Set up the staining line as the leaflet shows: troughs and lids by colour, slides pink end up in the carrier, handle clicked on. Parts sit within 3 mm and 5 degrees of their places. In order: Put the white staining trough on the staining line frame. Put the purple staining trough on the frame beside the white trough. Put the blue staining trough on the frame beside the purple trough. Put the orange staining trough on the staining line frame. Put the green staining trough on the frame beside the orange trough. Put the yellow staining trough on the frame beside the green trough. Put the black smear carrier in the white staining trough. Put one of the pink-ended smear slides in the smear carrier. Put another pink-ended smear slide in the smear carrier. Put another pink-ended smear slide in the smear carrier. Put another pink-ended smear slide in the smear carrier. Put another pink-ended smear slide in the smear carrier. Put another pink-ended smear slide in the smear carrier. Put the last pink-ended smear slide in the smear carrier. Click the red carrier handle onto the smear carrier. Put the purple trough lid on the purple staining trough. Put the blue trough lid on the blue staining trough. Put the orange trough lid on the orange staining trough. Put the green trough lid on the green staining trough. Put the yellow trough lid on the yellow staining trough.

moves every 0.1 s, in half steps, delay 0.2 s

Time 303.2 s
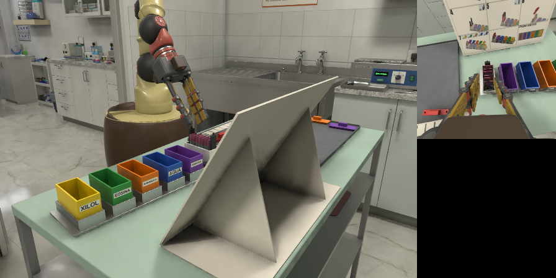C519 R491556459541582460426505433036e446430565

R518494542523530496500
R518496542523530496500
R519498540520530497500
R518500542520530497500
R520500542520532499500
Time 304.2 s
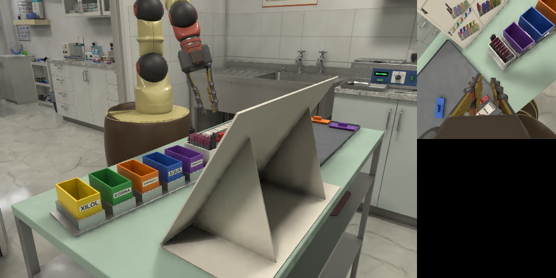C519 R502556480525593475403523489022e448427571

R518508542516532502500
R517508539516532502500
R517512539516534502500
R518514537516534504500
R516516536515534506500
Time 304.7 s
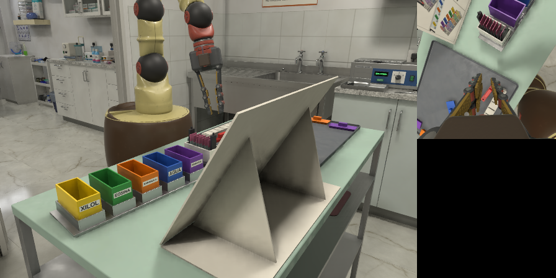C519 R507559490517597484405520522022e451427570

R514518536513534505500
R514522536513534505500
R513524533513534505500
R512526529512532507500
R510528523510530506500
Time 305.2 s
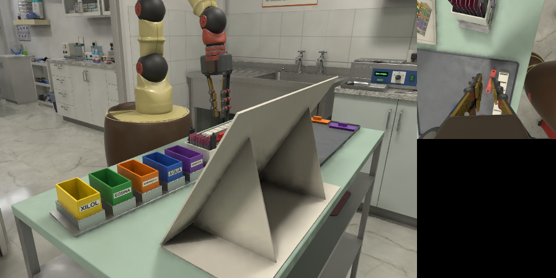C519 R512565500507599492416510554022e457428566

R507532520507524505500
R502534516505518504500
R501528509504510501500
R500520504
R499508502
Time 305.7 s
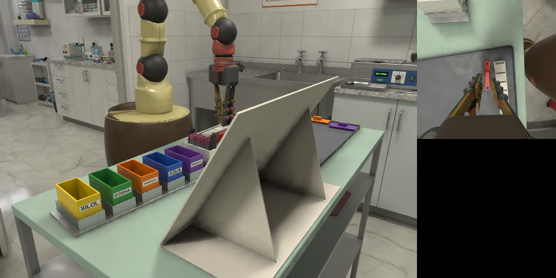C519 R514574505500600499430501572022e464431560

hold
hold
hold
hold
hold
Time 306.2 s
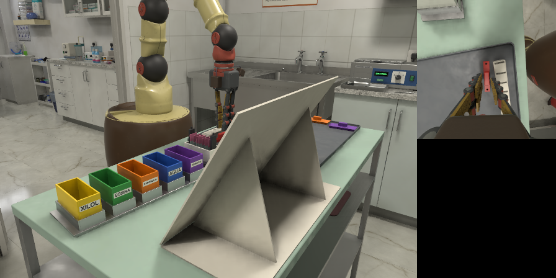C519 R514576505501600499431501572022e464431559

R498498499
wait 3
R499502502498500499500
R499508502496502499500
R497514501
R497518503
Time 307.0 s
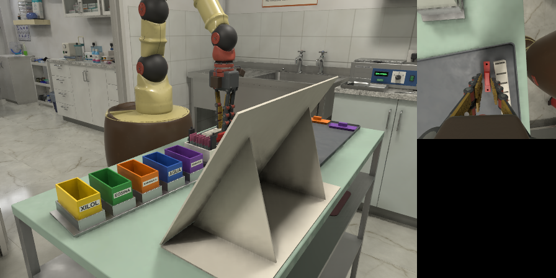C519 R514577505501600499431502572022e465431558

R497520503
R499518502
R499512502
R499506502
hold
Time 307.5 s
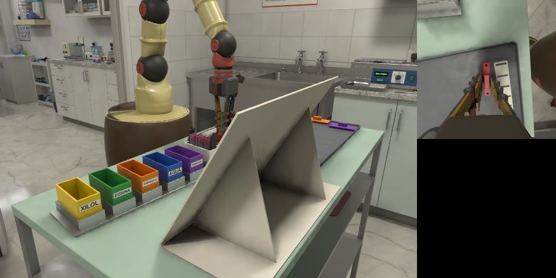C519 R514582505501600498431502573022e468433555

hold
R497496501501500498485
hold
hold
hold
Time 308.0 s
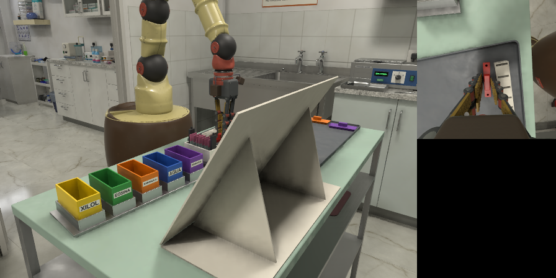C519 R514583505502600498431503573022e467433555

hold
hold
hold
hold
hold
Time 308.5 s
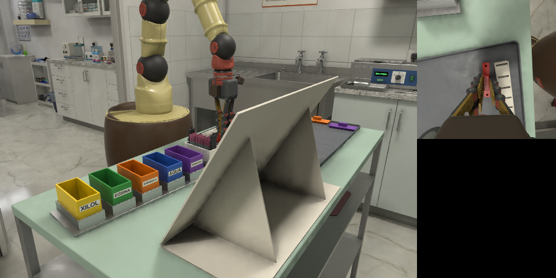C519 R514583505502600498431503573013e467433555

hold
R499484502
R498468499500496500500
R497450497499486502500
R495440491499478502500
R493440484499470502500
R494446478500466500500
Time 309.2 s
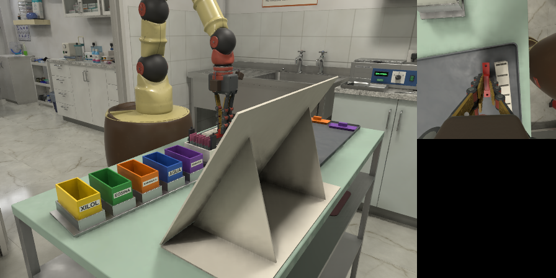C519 R514575504502600498426503568013e463431560

R491452473500464500500
R490454470501464503500
R488456465499464502500
R486460464499464502500
R485464462499466502500
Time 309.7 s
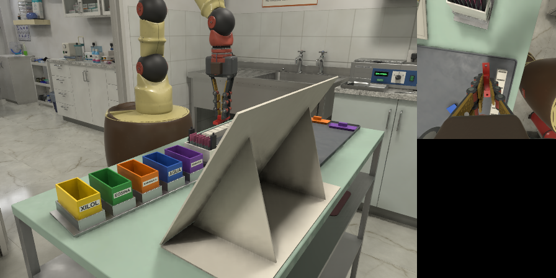C519 R512562497502600499409502541013e458429563

R486466460499466502500
R485468457499464502500
R485470457500464500500
R483474457500464500500
R484476455499464502500
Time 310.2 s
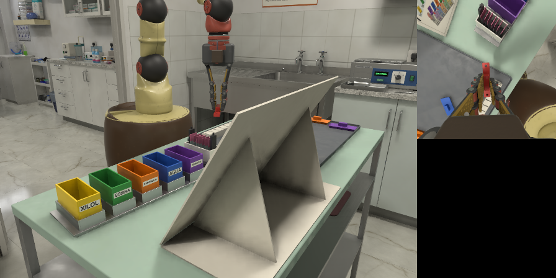C519 R508553486501600499400501508013e457429560

R484480453499464502500
R484480453499464502500
R482482452499464502500
R482484452498464499500
R482488452498466499500
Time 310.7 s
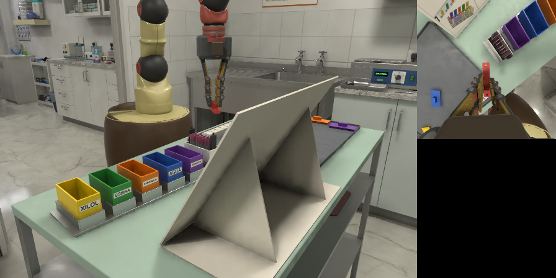C519 R504548473501600500403501474013e458431553

R482492454499466502500
R482494452499464502500
R482496452500464500500
R483500457500468500500
R485508462498474499500
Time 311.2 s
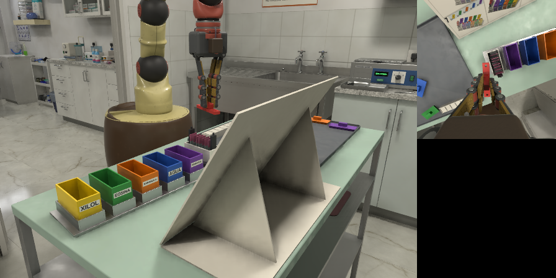C519 R500546459501600500417501444013e460434544

R490522470497482501500
R493530480497488501500
R495528491500494500500
R496518499
R497506501
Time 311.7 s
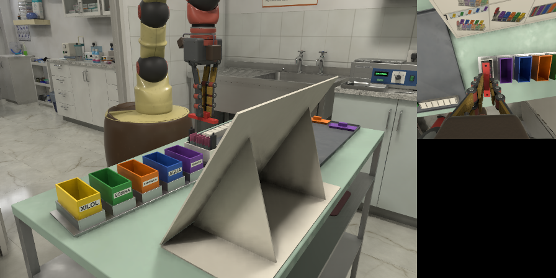C519 R497552450500600501429500429013e461437537

R499500504
hold
hold
R496504505498498499500
R495510507496498499500
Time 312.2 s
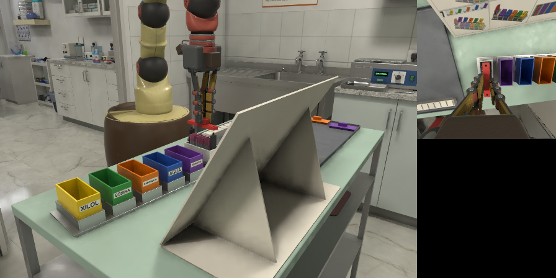C519 R497554450500600501429501429013e461437536

R496508505
R497504503
R499504502
R499504502
hold
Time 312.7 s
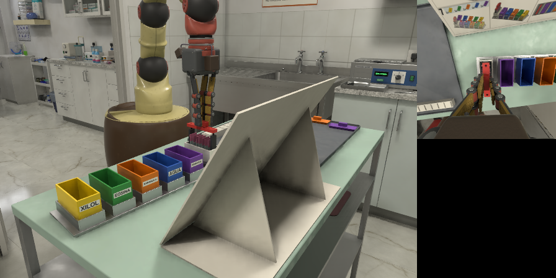C519 R496557450501600499430500429013e461437536

hold
R499504502499494497500
R499504502499488497500
hold
R502502501498500499500
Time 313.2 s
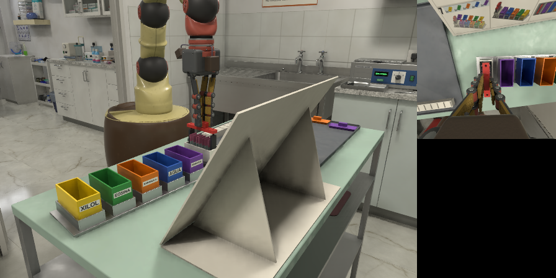C519 R496557450501600500432500427013e461438536

R502502501498506499500
R502502501498510499500
R499502502498512499500
R499502504499510497500
R498502506501508498500
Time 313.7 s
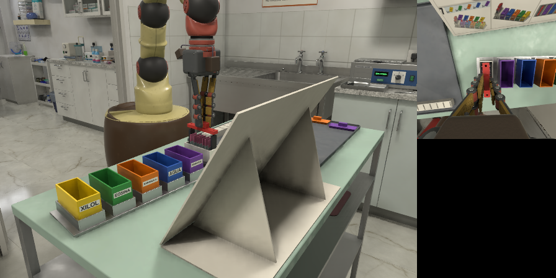C519 R497557450501600499430500429013e461438536

R495502507500508500500
R495500507498502499500
R495494507498496499500
R495494507500492500500
R496496505502490501500
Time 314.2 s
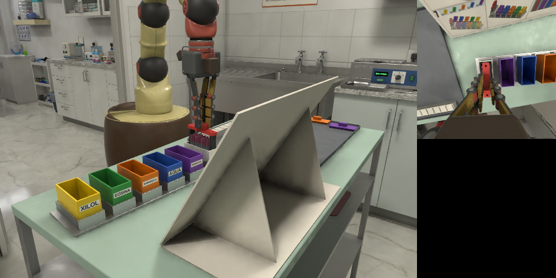C519 R496558450502600499427500432013e461437537

R497498503502490501500
R499498502500490500500
R499496502500490500500
R500496500
R500496500499504502500
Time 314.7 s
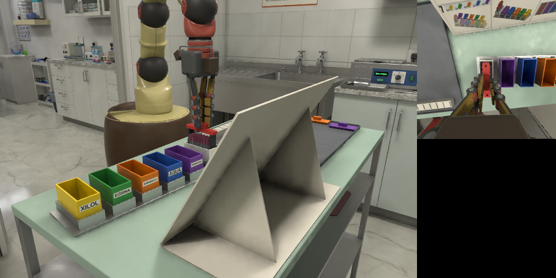C519 R496558450502600499433501426013e461437536

R501496503498510499500
R500496504498508499500
hold
hold
hold
